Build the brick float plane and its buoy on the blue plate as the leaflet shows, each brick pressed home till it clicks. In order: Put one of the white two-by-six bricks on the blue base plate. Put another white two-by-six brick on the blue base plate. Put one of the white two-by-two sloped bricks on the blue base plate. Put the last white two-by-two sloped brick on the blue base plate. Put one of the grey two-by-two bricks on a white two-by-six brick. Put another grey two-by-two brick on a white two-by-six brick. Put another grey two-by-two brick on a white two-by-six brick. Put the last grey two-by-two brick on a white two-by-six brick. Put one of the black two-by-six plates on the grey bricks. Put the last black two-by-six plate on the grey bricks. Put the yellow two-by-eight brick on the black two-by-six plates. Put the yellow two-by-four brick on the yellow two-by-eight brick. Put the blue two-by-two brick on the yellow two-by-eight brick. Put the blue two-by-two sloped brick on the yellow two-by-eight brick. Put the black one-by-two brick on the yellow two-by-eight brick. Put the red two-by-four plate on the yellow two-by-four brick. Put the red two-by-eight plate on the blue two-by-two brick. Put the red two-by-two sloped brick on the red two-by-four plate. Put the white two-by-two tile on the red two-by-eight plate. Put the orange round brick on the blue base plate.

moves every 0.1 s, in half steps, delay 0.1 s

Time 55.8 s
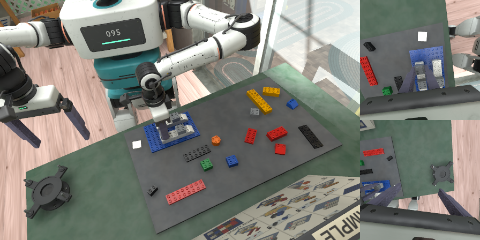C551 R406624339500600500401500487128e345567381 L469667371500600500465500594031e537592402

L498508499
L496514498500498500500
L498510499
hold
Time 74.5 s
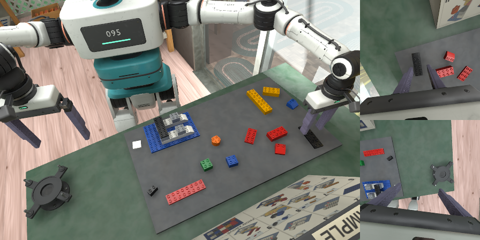C551 R406624339500600500401500487128e345567382 L596668367498600500404498472048e561597433

L500500496
hold
L500502500
L500520500
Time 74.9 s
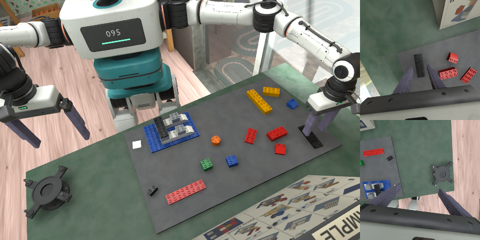C551 R406624339500600500401500487128e345567382 L597669367499600500404499473048e561597432

L500538500
L500538500
L500528500
L498516499
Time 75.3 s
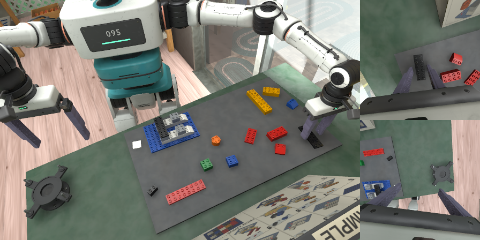C551 R406624339500600500401500487128e345567382 L597675367500600500404500472048e561600432

L499506497500502500460
L500502500500502500460
L500500500500500500460
hold
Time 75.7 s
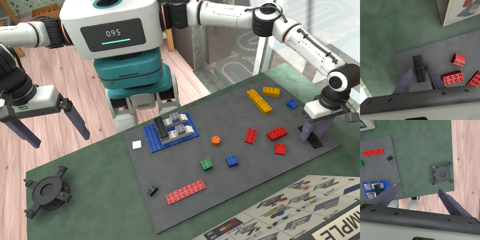C551 R406624339500600500401500487128e345567382 L597677367500600500404500473048e561600432

L500500500500500500469
hold
L497498501
L477480504
L455456507500498500500
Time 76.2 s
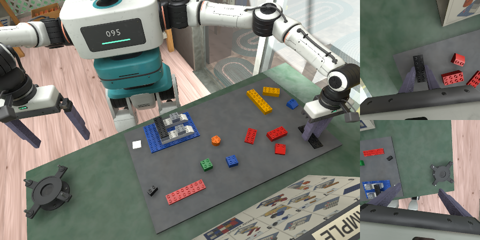C551 R406624339500600500401500487128e345567382 L597677367500600500404500473031e561600432

L423434512
L394424514502498501500e513476555
L377444516502498501500e509482542
L370474520e506492531
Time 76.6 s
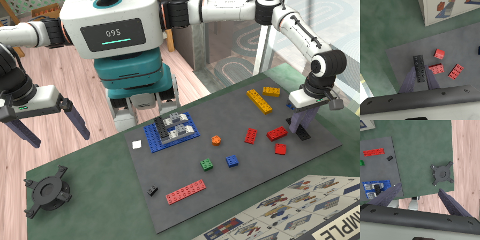C551 R406624339500600500401500487128e345567382 L581664369501600499404501472031e564596443

L370494520503496504500
L369498519
L367500518
L367502518501498503500
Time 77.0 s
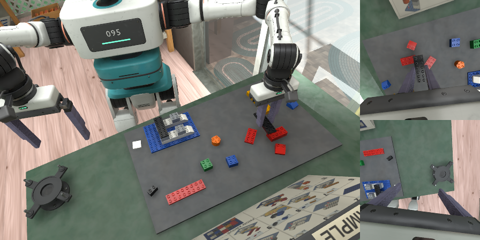C551 R406624339500600500401500487128e345567382 L553661373501600499405501470031e565595448

L367502518501496503500e491486467
L367502518e488480459
L367500518501498503500
L367502518503496504500
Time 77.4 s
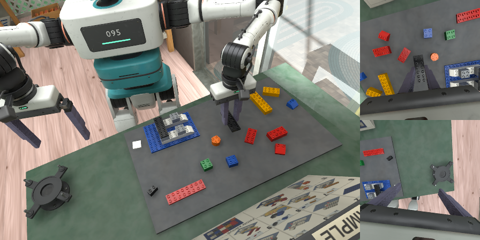C551 R406624339500600500401500487128e345567382 L524661377501600499405501468031e564593442

L367502518
L367502518501498503500e457476417
L378502517e450474420
L396504514501498503500
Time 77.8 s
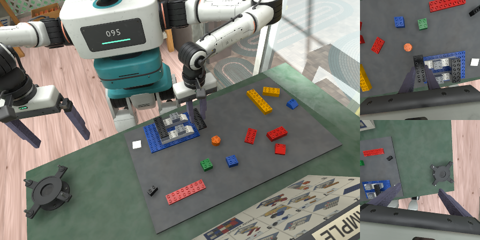C551 R406624339500600500401500487128e345567382 L496661382501600500406501466031e556588426

L431514510
L466522504
L488516500
hold
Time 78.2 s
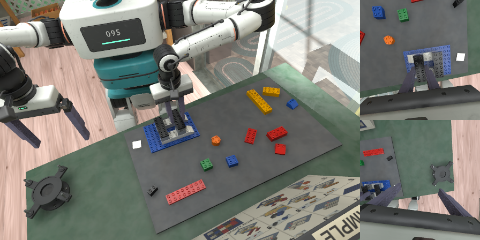C551 R406624339500600500401500487128e345567382 L481663384500600500406500465031e548586415

hold
L501508498
L501512498
L501508498
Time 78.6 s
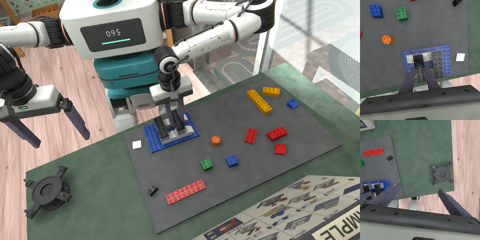C551 R406624339500600500401500487128e345567382 L480665384500600500406500465031e549587414

L500504500
hold
hold
L500518500
L500530500
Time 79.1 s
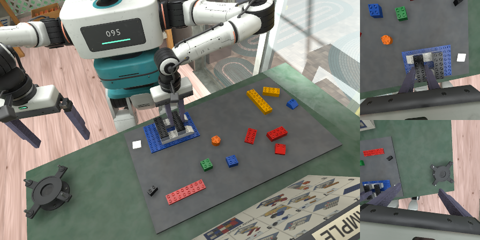C551 R406624339500600500401500487128e345567382 L480665384500600500406500465031e549588414

L500532500
hold
hold
L500514500
L500504500502500501510
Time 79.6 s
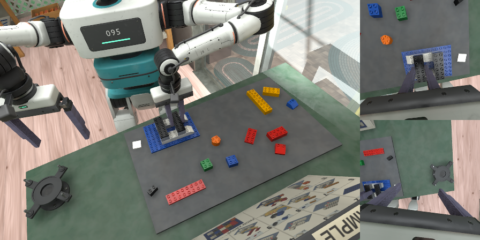C551 R406624339500600500401500487128e345567382 L480666384500600499406500465031e549588414

L500500500502500501508
hold
L500500500500500500500
L500498500
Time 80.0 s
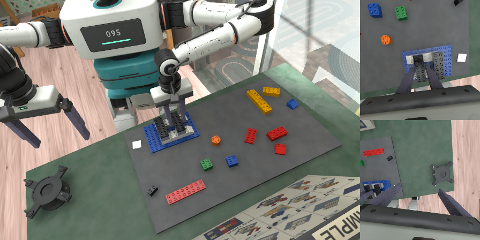C551 R406624339500600500401500487128e345567382 L480666384500600500406500465041e549588414

L500484500
L500468500
L504472502
L513484505
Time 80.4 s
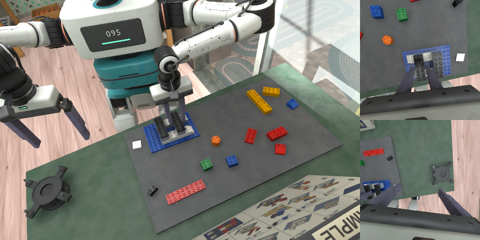C551 R406624339500600500401500487128e345567382 L480663384500600500406500465039e549587415

L542494514e528496541
L573498525
L600500535500498500500
L616500539501498498509
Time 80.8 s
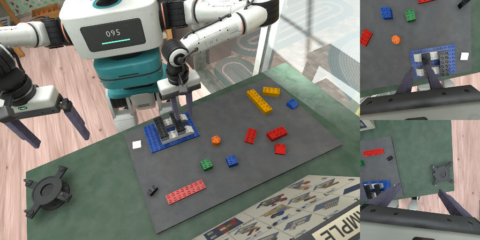C551 R406624339500600500401500487128e345567382 L489660387500600500406500465039e555587424

L621500542501498498500
L621502542501498498500
L621502542501498498500
L623500543501498498500
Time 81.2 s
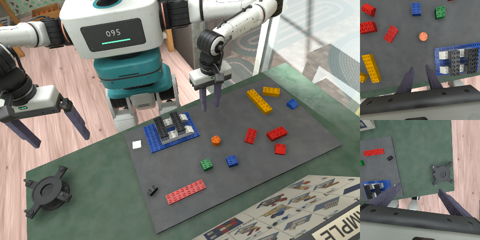C551 R406624339500600500401500487128e345567382 L515660395499600499407499464040e566595451

L624500541501498498500
L624506541501498498500
L622520540502498496500e484534574
L613534540502498496500
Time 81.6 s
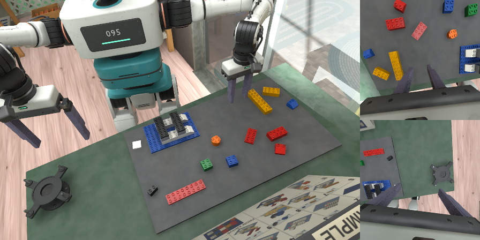C551 R406624339500600500401500487128e345567382 L542661404499600499407498462048e566604475

L587538530501498498500
L558532519
L530518508
hold
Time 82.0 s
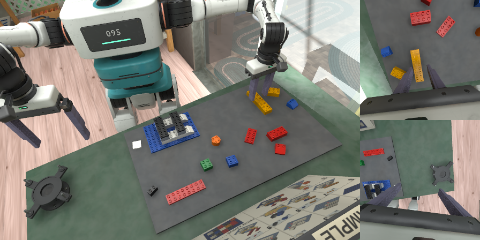C551 R406624339500600500401500487128e345567382 L561668411499600500408499461048e563608485

hold
hold
L500516500
L500530500
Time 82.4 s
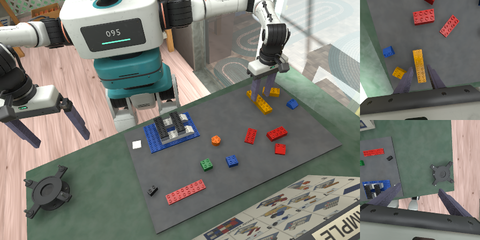C551 R406624339500600500401500487128e345567382 L562669411500600500408500461048e563608486

L500530500
L500522500
L500512500
L500504500500500500460
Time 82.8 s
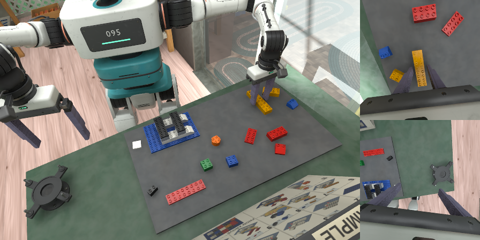C551 R406624339500600500401500487128e345567382 L562675411500600500408500461048e563608486

L500502500500500500460
L498500499500500500460
hold
L501500498500500500460
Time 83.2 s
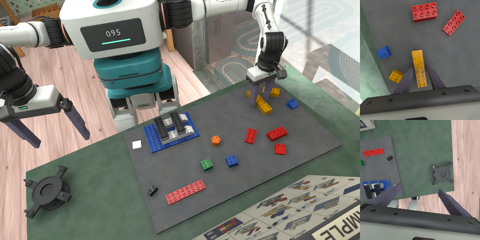C551 R406624339500600500401500487128e345567382 L562675411500600500408500461042e563608486

L501500498500500500490
L498498499500500500490
L482482495500508500490
L459460487500520500500
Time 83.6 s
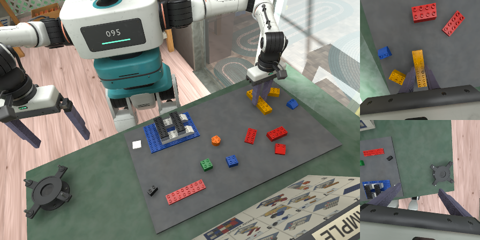C551 R406624339500600500401500487128e345567382 L562675411500600500408500461031e563608486

L427434475500538500500
L400422465500552500500
L386444462502560501500
L383472460502562501500
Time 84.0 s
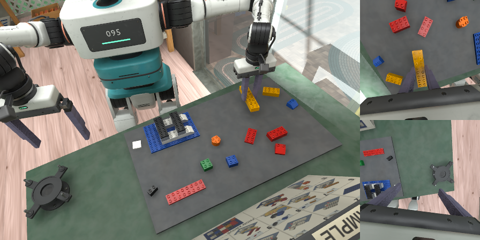C551 R406624339500600500401500487128e345567382 L547662406501600499401501487031e565605478

L381490459501562503500
L379498458499562502500e497458393
L379502458499562502500e488452386
L381500459499562502500e474452381
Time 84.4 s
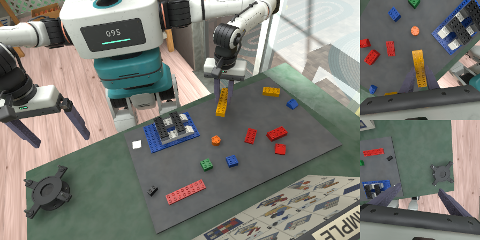C551 R406624339500600500401500487128e345567382 L521659397501600500406501533031e567597456

L381500459501562503500e460460375
L380500457501562503500e446466374
L380502457501562503500e436474380
L385502459498560504500e428480394
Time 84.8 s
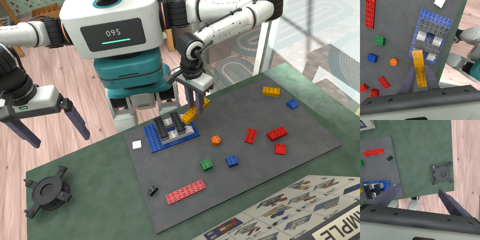C551 R406624339500600500401500487128e345567382 L495659388501600501431500573031e558587428

L404500467498548504500
L429502475499536502500
L460508485499520502500
L487514495
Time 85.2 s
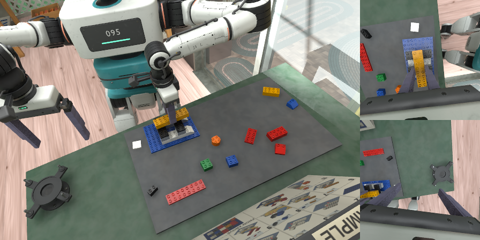C551 R406624339500600500401500487128e345567382 L474659382501600500463500593031e543584409

L498510499
hold
L501500498
hold
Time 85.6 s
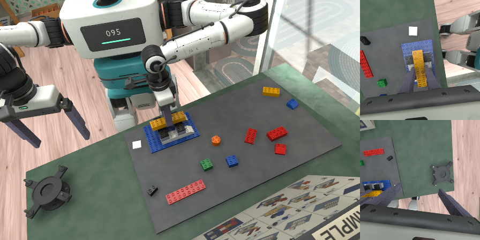C551 R406624339500600500401500487128e345567382 L473661381500600500465500594031e542585408

hold
hold
L500508500
L500512500
L500510500
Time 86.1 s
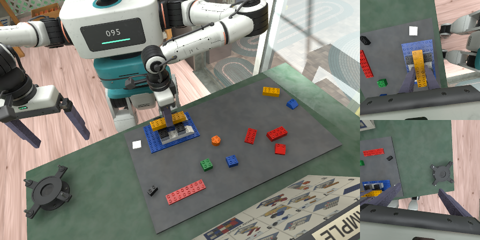C551 R406624339500600500401500487128e345567381 L473661381500600500465500594031e542586408

hold
hold
L500520500
L500532500
L500530500
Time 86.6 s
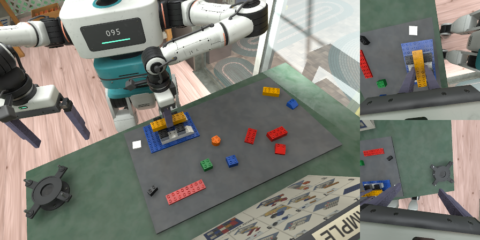C551 R406624339500600500401500487128e345567381 L473662381500600500465500594031e542586408

L500528500
hold
hold
L500516500
L500504500502500501510
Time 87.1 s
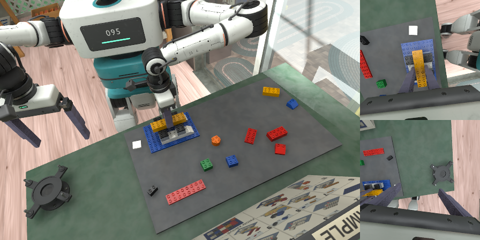C551 R406624339500600500401500487128e345567381 L473663381500600499465501594031e542586408

L500502500502500501508
hold
hold
L500496500
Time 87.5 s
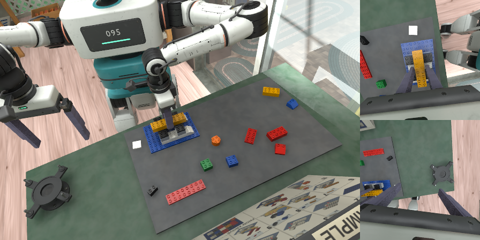C551 R406624339500600500401500487128e345567382 L473663381500600500465500594039e542587408

L502478501
L507460504500502500500
L530452512500506500500e525476534
L558454523500510500500
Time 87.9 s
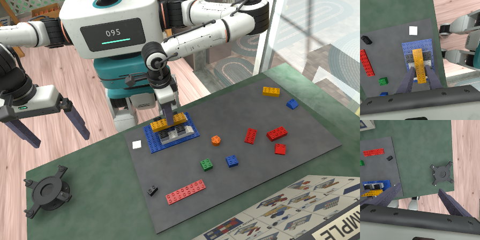C551 R406624339500600500401500487128e345567382 L474657381500600500466500594039e543585409

L590472536500514500500
L612492546500518500500
L621500551500522500500
L621500551501522498509
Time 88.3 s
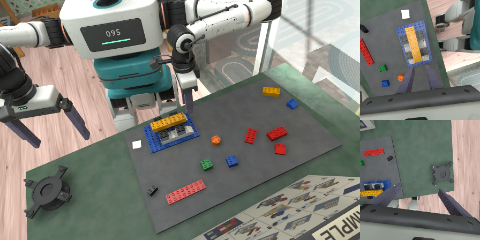C551 R406624339500600500401500487128e345567382 L495652390499600499477501597039e557586427

L622500549501520498500
L623502550501520498500
L623502550501522498500
L623502550502522496500
